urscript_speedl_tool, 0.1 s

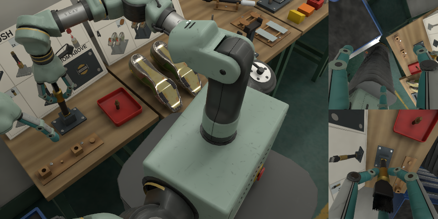R -334 753 664, 0 100 0, 45 0 -89, 23, tips 0 -19 147, 17 10 147, -16 10 147. L -324 586 376, 1 100 0, -68 0 73, 142, tips 0 82 147, 71 -41 147, -71 -41 146. Base. Camera 895, -1 78 62, 100 1 0

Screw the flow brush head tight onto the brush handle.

speedl(in_tool([0.000, 0.000, 0.000, 0.00, 0.00, 0.00]), a=5) # right
rq_move(245) # right
set_thumb([0.000, 0.046, -0.018]) # right
set_index([-0.060, -0.038, -0.041]) # right
set_middle([0.062, -0.030, -0.040]) # right
speedl(in_tool([0.000, 0.000, 0.000, 0.00, 0.00, 0.00]), a=5) # left
rq_move(0) # left
set_thumb([0.000, 0.000, 0.000]) # left
set_index([0.000, 0.000, 0.000]) # left
set_middle([0.000, 0.000, 0.000]) # left
set_base([0.000, 0.000, 0.00])
